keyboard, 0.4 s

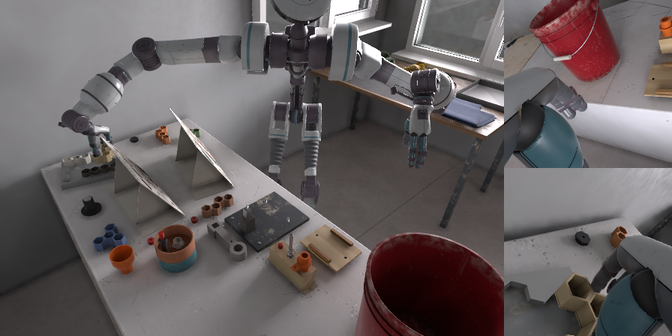R -747 924 1448, 0 100 0, 40 0 92, 42, tips 22 16 153, 22 101 155, 9 55 78. L 559 711 1063, 0 100 0, 16 0 99, 119, tips 21 14 152, 30 -130 154, 6 -130 154. Base. Camera 1028, -1 59 81, 100 2 0

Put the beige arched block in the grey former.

R> a2 f5 w1 l1 x15
